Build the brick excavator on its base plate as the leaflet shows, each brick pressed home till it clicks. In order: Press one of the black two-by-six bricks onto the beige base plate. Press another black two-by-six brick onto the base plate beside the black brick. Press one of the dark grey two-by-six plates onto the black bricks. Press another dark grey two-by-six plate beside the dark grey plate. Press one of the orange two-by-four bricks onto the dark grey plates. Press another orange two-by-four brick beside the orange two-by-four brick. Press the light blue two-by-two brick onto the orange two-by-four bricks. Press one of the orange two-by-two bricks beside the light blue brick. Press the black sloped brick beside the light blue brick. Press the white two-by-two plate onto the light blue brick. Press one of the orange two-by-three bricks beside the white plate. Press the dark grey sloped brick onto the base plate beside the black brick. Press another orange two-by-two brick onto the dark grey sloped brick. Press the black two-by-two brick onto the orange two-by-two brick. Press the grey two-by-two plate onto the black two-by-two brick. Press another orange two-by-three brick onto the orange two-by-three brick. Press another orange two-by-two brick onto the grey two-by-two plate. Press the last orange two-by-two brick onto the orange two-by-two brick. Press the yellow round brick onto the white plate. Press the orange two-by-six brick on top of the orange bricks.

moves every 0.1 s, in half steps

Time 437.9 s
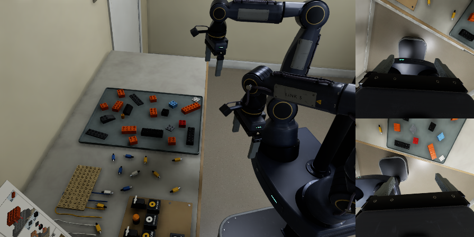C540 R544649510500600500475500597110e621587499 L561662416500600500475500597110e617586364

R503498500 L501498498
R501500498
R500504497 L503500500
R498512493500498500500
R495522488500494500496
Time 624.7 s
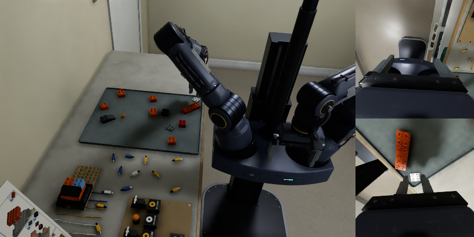C540 R533713555500600501422500563033e501612497 L593662398500600500401500513110e662586430

R519508524
R513506516
R510504510
hold
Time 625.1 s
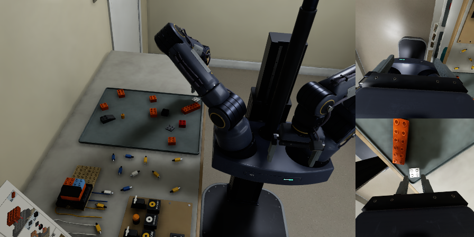C540 R535714559500600501422499563033e501615501 L593662398500600500401500513110e662586430

hold
hold
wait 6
R500500500500504500500
R500502500500508500500
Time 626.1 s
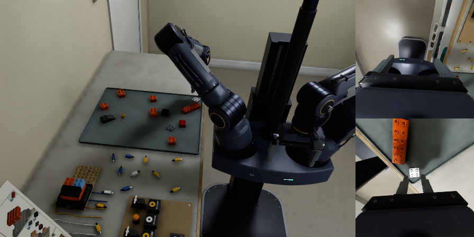C540 R535714558500600501423499564033e501615501 L593662398500600500401500513110e662586430

R503502500500516500500
R503500500500524500503
R501502498500532500500
R500504500500536500500
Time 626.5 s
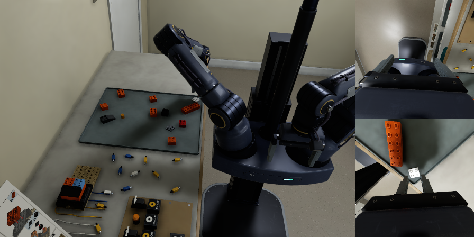C540 R535715559500600501432500573033e500616502 L593662398500600500401500513110e662586430

R501504498500538500500
R501504498500538500497
R501504498500538500500e486516501
R503504500500536500500e482524500
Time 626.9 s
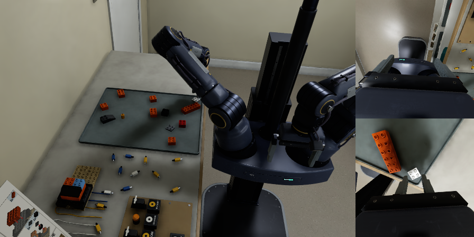C540 R535716558501600501458500591032e498619502 L593662398500600500401500513110e662586430

R503504500500536500500
R501504498500538500500
R501504498500538500500
R501504498500538500500
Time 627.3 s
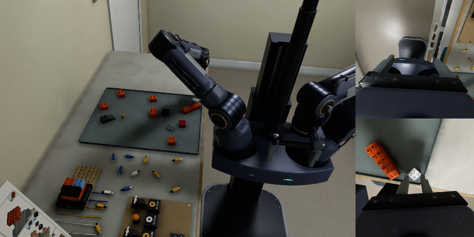C540 R535717558501600500481500598030e495622502 L593662398500600500401500513110e662586430

R501504498500536500500
R501504498500536500500
R501504498500536500500e490516502
R502504501500538500500
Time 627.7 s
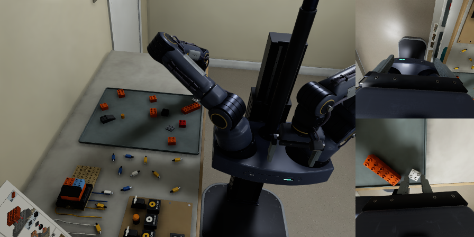C540 R535718558501600500512500599030e494625502 L593662398500600500401500513110e662586430

R502504501502538501500
R503504500502538501500
R501504498500538500500
R501504498500536500500
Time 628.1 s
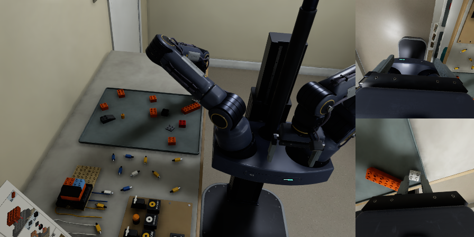C540 R535719558501600500539499592030e492627502 L593662398500600500401500513110e662586430

R500502500500534500500
R501502498500532500500
R501504498500526500500e493514502
R501504498499518502500
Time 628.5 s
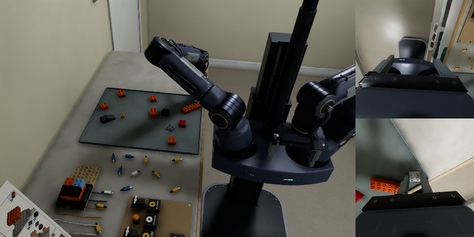C540 R535720558501600500559499581030e491629502 L593662398500600500401500513110e662586430

hold
R501500498500504500500
hold
hold
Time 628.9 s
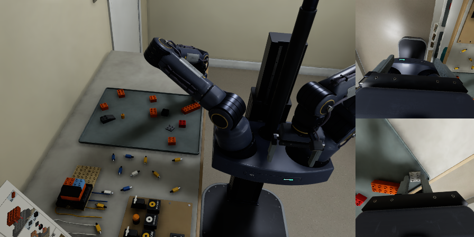C540 R535721558501600500563500578030e491630502 L593662398500600500401500513110e662586430

R502498501
hold
hold
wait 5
R503500500502500501500
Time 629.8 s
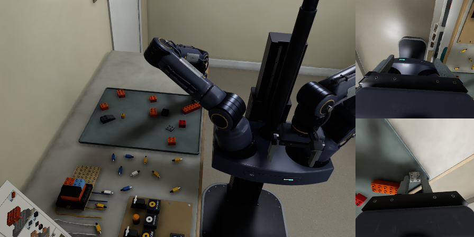C540 R535721558501600500563499578030e491630503 L593662398500600500401500513110e662586430

hold
R503500500
R503502500
hold
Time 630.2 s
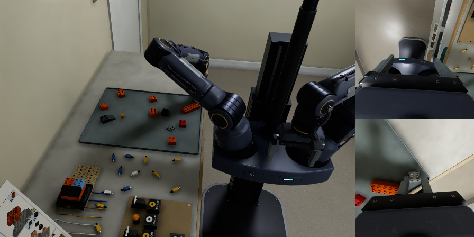C540 R535721558501600500563499578030e491630503 L593662398500600500401500513110e662586430

R503502500
R503502500
R503504500
hold
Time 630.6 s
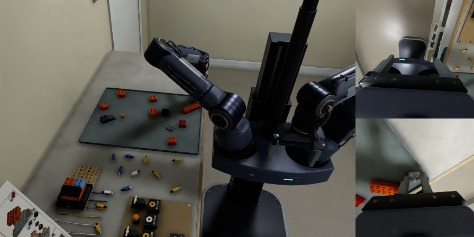C540 R535722558501600500563499578030e491630503 L593662398500600500401500513110e662586430

R502502501
R501502498
R501504498
hold
R501498498
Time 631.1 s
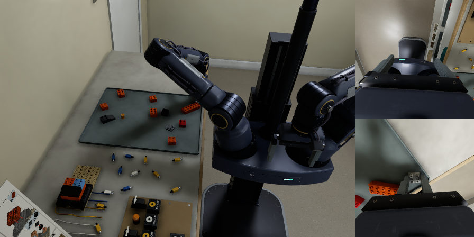C540 R535722558501600500563499578030e491631503 L593662398500600500401500513110e662586430

hold
hold
R502500501
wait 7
R503498500502498501470
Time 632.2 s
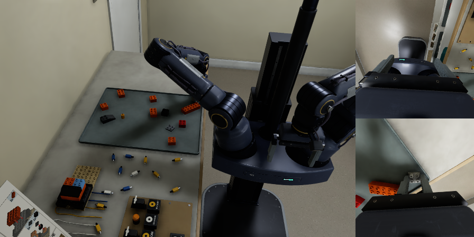C540 R535723558501600500563499578030e491631503 L593662398500600500401500513110e662586430

hold
R501500498500500500500
hold
hold
hold
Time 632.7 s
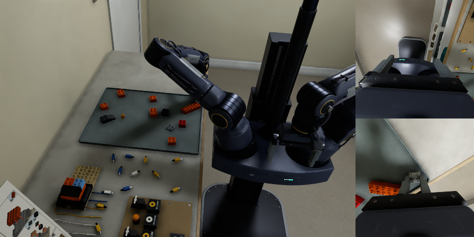C540 R535722558500600501562499578024e491630503 L593662398500600500401500513110e662586430

R501492498
R500482500
R500466500
R497454495
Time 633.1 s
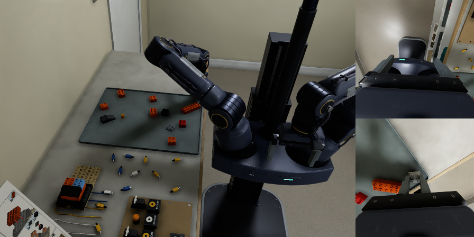C540 R535719558501600501562499578024e491628502 L593662398500600500401500513110e662586430

R482454472
R461462447
R448474428e494456410
R442482416500496500500
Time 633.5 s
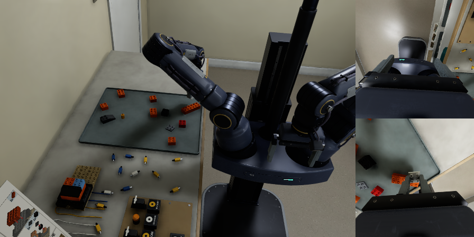C540 R528711549501600501562499578024e491619488 L593662398500600500401500513110e662586430

R439488411499492502500
R439488413499490502500e523452403
R436488414497490500500
R435490412498488499500
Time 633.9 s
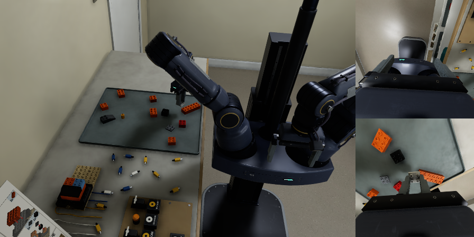C540 R513708528500600501557499583024e496608466 L593662398500600500401500513110e662586430

R438490415500486500500e562448424
R443490419499486502500
R444490420499488502500
R439492413498486499500
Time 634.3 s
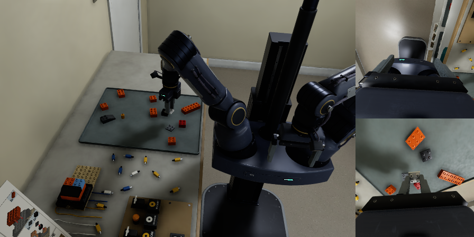C540 R500706510500600501549499587024e507600450 L593662398500600500401500513110e662586430

R438490412497486500500
R439486413499486502500e519520412
R438486412499486502500
R433490411499484502500
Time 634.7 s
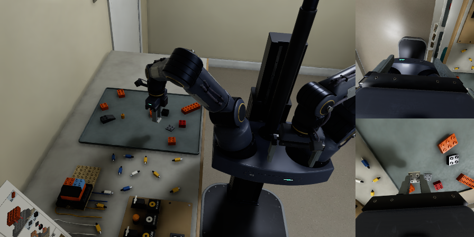C540 R488704494500600501541499591024e511604431 L593662398500600500401500513110e662586430

R434492414499486502500
R434492414497486500500e520524444
R437490417497486500500
R438490415499486502500
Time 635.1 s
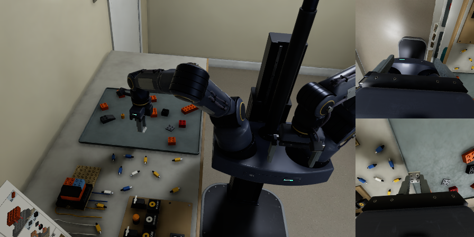C540 R472702473500600500529500596024e516609420 L593662398500600500401500513110e662587430

R438488412500486500500
R439488413500486500500e508520468
R436486414499486502500
R438486415499486502500e499522476
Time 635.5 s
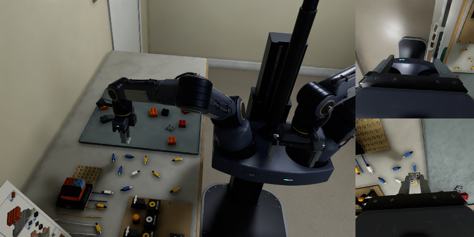C540 R458700454500600501520499598024e518613412 L593662398500600500401500513110e662586430

R439486416497488500500
R436486414497488500500
R436488414499490502500e484532484
R436490414
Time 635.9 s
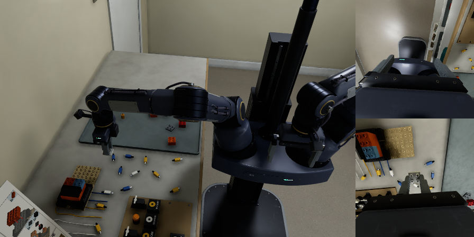C540 R445697436500600501512499599024e516618409 L593662398500600500401500513110e662586430

R438496415499498502500
R438500418e466542490
R438502421
R443502427
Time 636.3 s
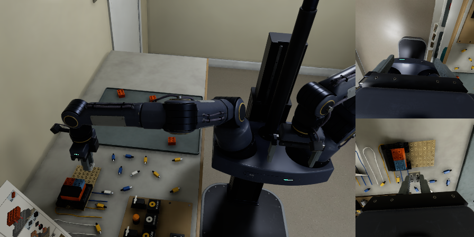C540 R432698418500600501511499599024e510627406 L593662398500600500401500513110e662586430

R453504441
R461508453
R478512474
R494512492
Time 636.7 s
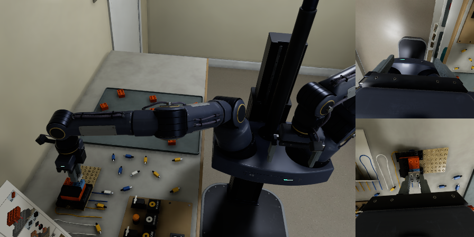C540 R424700409500600500511500599024e503634408 L593662398500600500401500513110e662586430

R502508501
R503504503
hold
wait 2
R503498503
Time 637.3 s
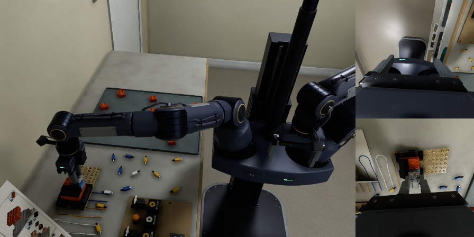C540 R425701409500600500512500599024e503634408 L593662398500600500401500513110e662586430

hold
hold
hold
R502498501
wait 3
R503502503
R503504503
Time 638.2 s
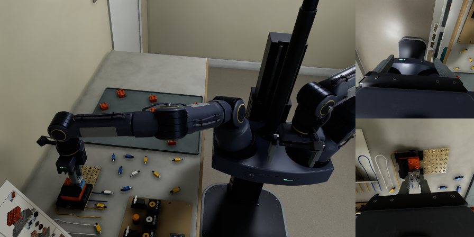C540 R425702410500600500512500599024e503635407 L593662398500600500401500513110e662586430

R503506503501500498500
R503506500e498514496
R503506500
R503504500
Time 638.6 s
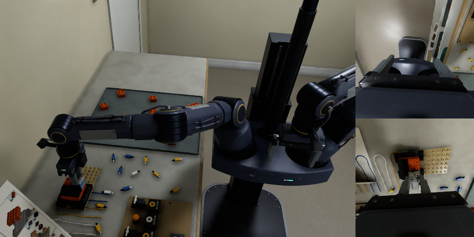C540 R425704409501600501512499599024e503636407 L593662398500600500401500513110e662586430

R503504503
hold
R503500503
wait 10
R500498503
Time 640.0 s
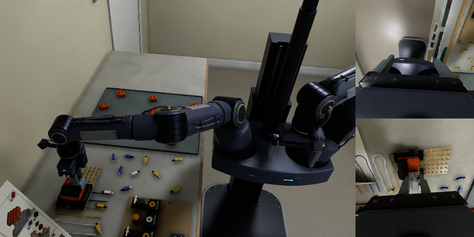C540 R425705409501600501512499599024e503637407 L593662398500600500401500513110e662586430

R500500503
hold
R502500501
R502502501
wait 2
